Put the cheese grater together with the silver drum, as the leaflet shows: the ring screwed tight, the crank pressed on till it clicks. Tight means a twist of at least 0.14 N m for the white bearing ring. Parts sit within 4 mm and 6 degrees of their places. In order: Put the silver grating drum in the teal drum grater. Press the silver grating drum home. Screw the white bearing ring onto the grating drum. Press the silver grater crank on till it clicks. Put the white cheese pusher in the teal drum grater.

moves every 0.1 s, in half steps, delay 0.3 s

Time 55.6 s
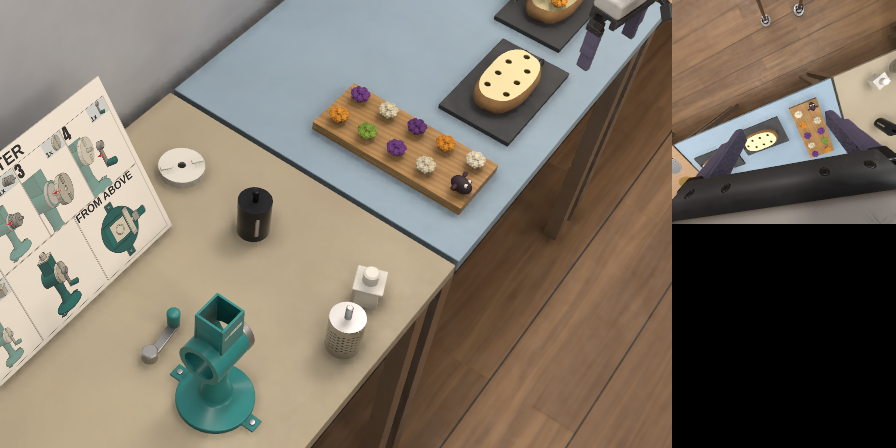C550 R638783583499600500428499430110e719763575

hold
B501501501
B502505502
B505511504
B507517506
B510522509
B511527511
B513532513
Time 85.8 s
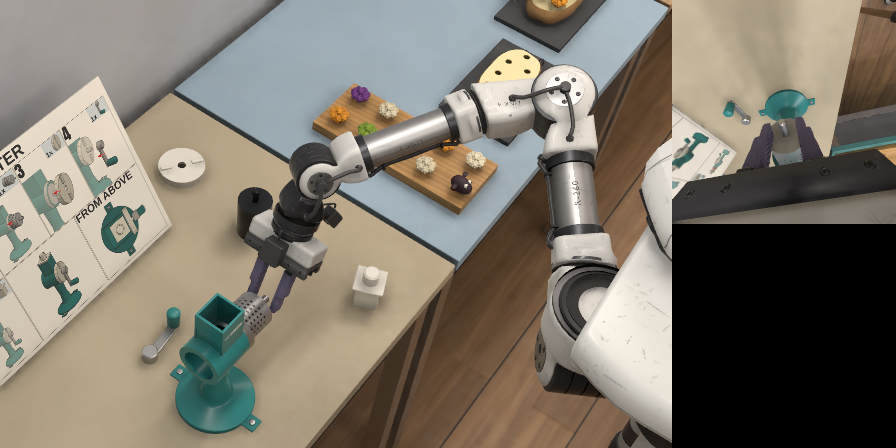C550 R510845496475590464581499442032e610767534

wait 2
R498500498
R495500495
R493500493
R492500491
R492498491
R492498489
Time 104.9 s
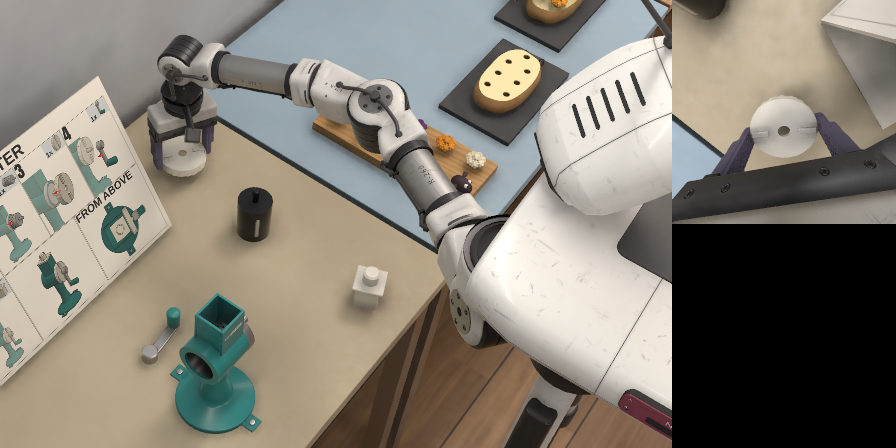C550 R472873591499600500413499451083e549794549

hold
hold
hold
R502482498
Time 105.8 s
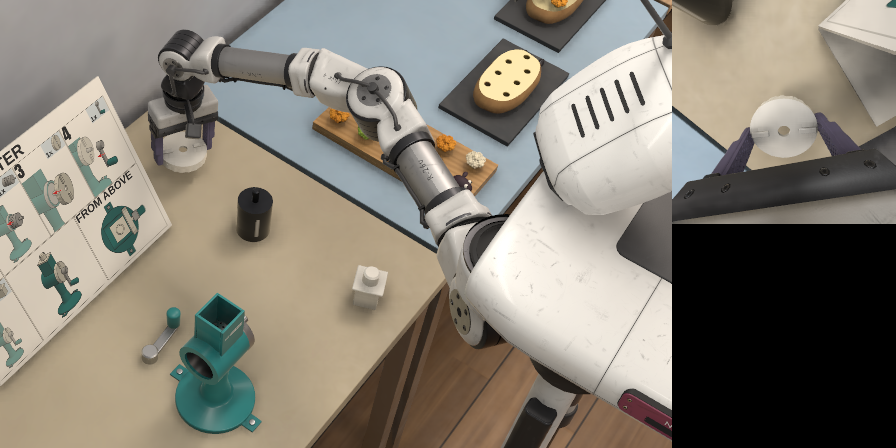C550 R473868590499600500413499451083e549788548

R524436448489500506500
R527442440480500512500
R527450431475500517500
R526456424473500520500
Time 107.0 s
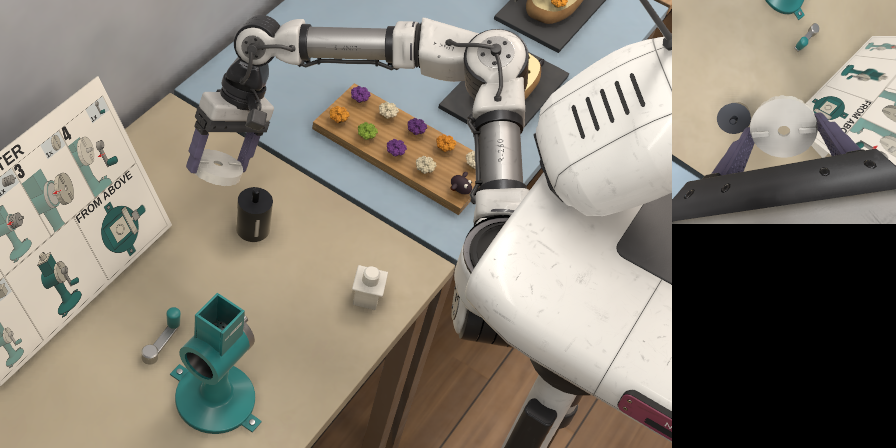C550 R489838553475590465418461459083e588769553

R530498417472498522500e570552494
R527500419469500520500
R527506419469500520500
R525506422472500522500
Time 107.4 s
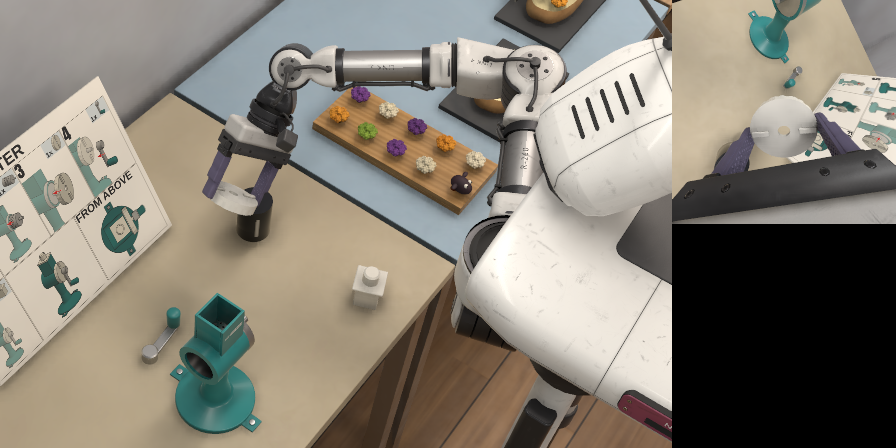C550 R496837536463578449425443468083e603775552

R526508424472500522500
R523508428471500520500
R519512433471500520500e542584477
R516514438471500520500e537590472
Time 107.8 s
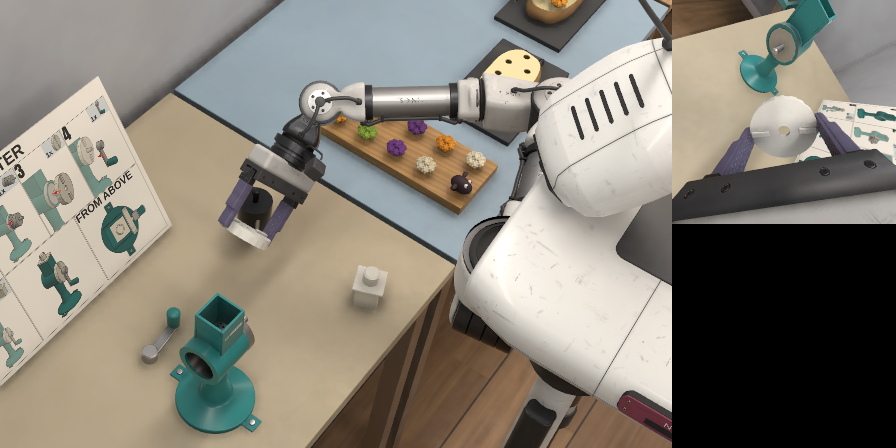C550 R502838520453560435434428481083e616788551

R515514440472498522500e533592469
R511512443472498522500e526592466
R506510448471500520500
R503506453471500520500
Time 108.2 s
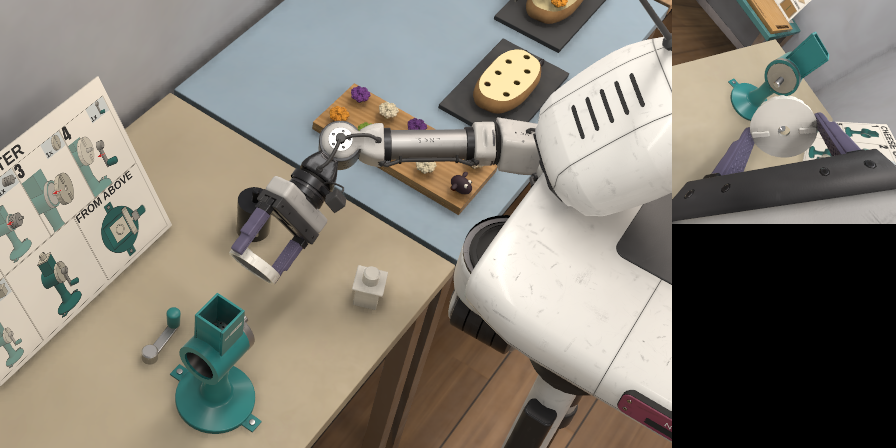C550 R506840507446538425445417497083e626806546

R500506457471500520500
R494504460473500520500
R489504463480500514500
R486504470491500508500
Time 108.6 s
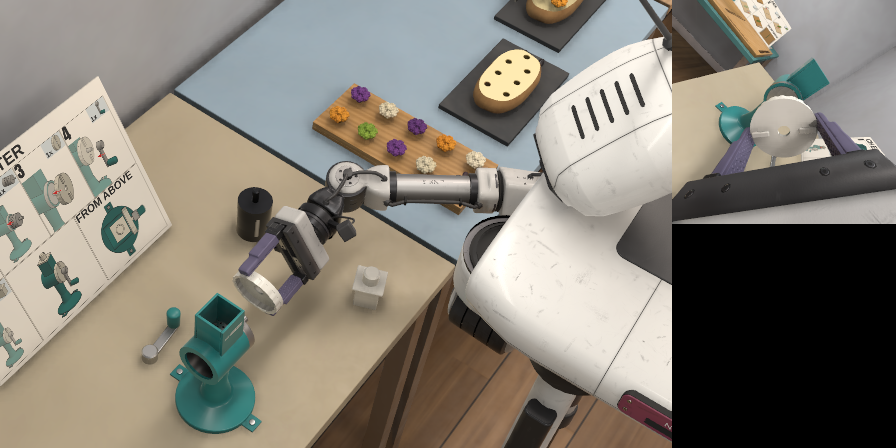C550 R507842496443514419457411515083e630825539

R490502482
hold
hold
hold
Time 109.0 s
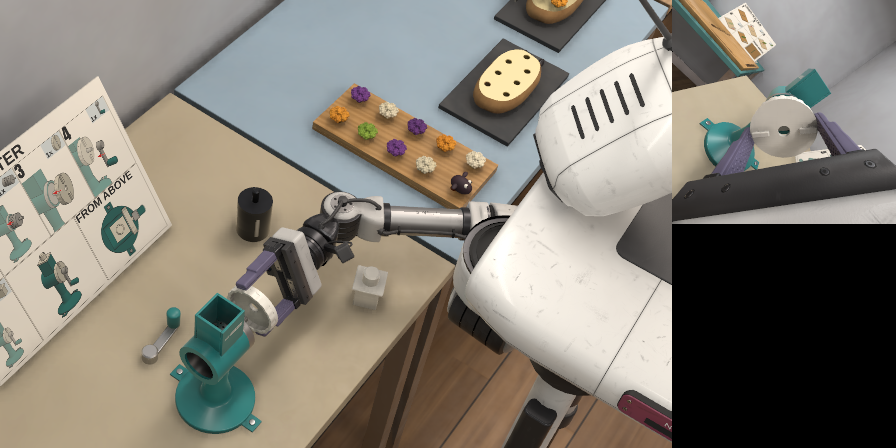C550 R505843490442500419465410525083e629838533

hold
R498502498
R495504495498500500500
R492504491
R491502487
R491500485
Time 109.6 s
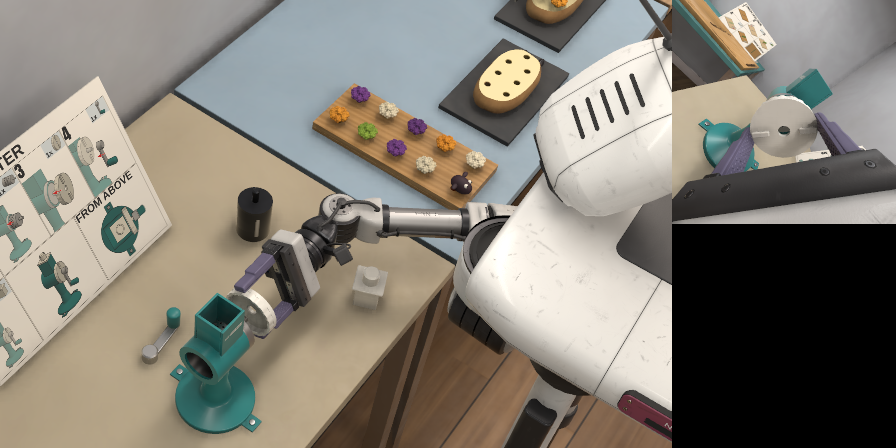C550 R505843489442500419465410525083e629838533

R491500485
R491500485
R491502487e491496508
R494502489
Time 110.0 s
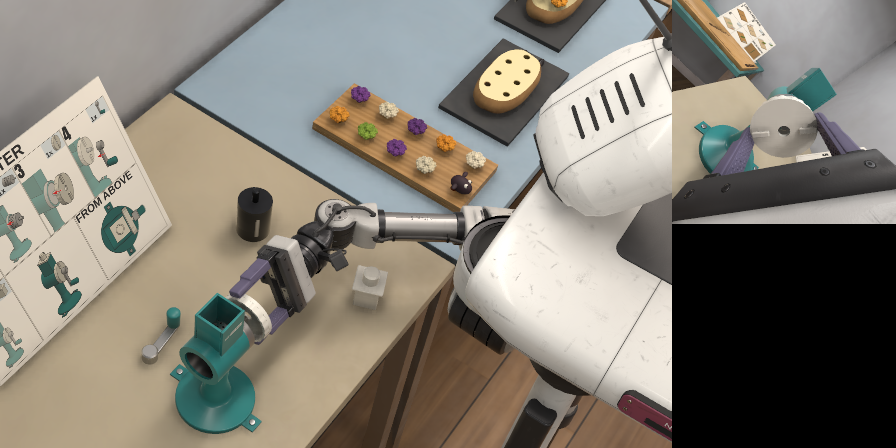C550 R503843486442499419465410526083e627839533

R494502491
R497500494
hold
hold
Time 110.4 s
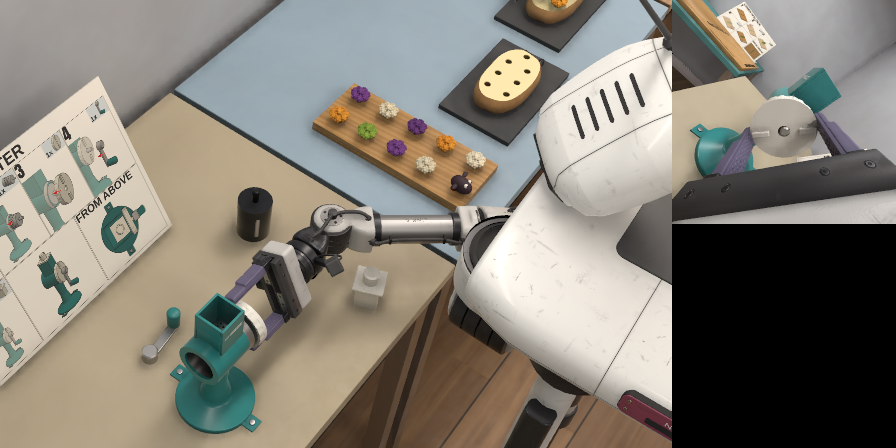C550 R502844484442499419465410526083e626839534

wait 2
R498498500
R498496500
R498496498
hold
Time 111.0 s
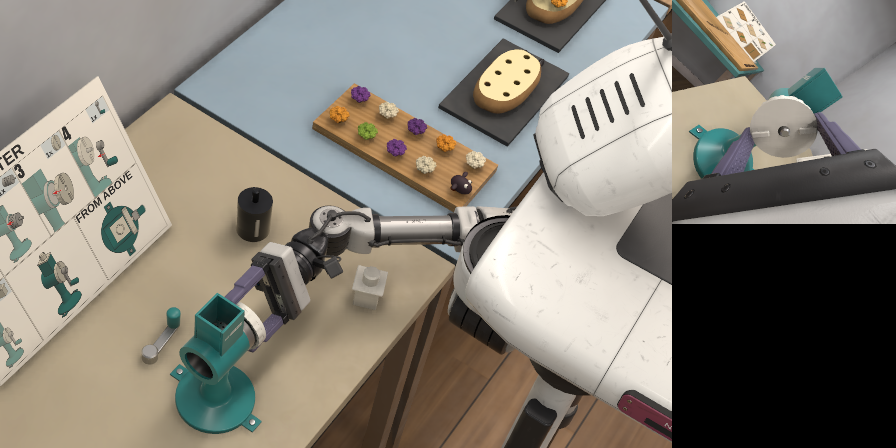C550 R502844484442499419465410526083e625839534

R497498496
R497500496
R497500496
R497500496
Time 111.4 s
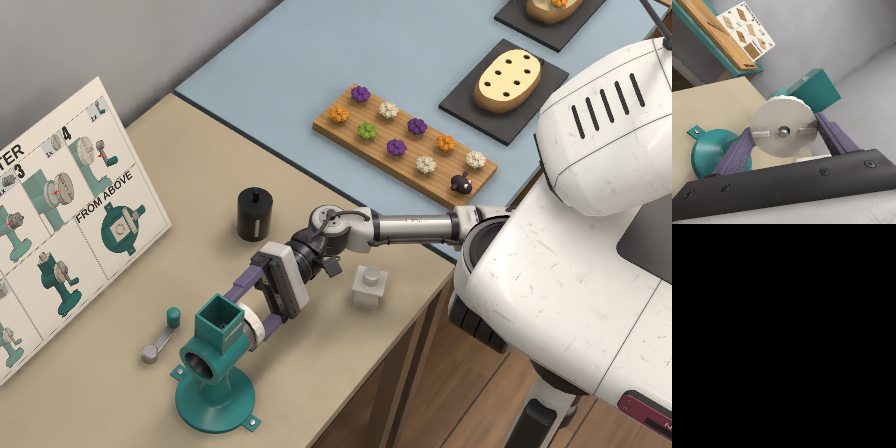C550 R501843483442499419465410526083e625839535

R497500496
R499500496
hold
hold
